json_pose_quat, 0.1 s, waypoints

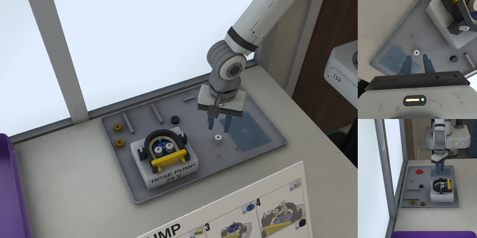R 585 -24 69, 0 0 -100, 78 -62 0, 30. Camera 926 492 794, -26 -60 -75, -91 41 -1
{"arm": {"position": [0.585, -0.024, 0.069], "rotation": [0.002, 0.901, 0.434, 0.002], "gripper": 0.030}}

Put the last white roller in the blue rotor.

{"arm": {"position": [0.583, -0.025, 0.052], "rotation": [-0.002, 0.895, 0.446, -0.001]}}
